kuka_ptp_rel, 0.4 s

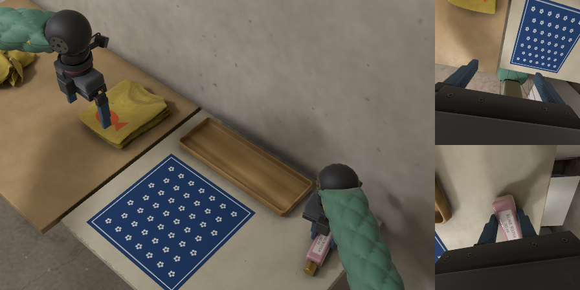R joints 108 45 -114 96 -79 78 -144, 831 -269 26, 0 0 -100, 19 -98 0, 38. L joints 127 56 -100 120 -62 98 -116, 594 241 292, 0 0 -100, 0 -100 0, 110. Torso joints 544. Camera 148 -572 1156, 48 46 -75, 68 -74 -1

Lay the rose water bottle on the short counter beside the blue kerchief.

R: PTP_REL {A1 1.56, A2 -0.02, A3 0.84, A4 0.23, A5 1.20, A6 1.89, A7 4.68}
R: GRIP(0.0)
L: PTP_REL {A1 -0.52, A2 0.00, A3 -0.70, A4 -0.39, A5 -0.85, A6 -0.58, A7 3.31}
L: GRIP(70.0)
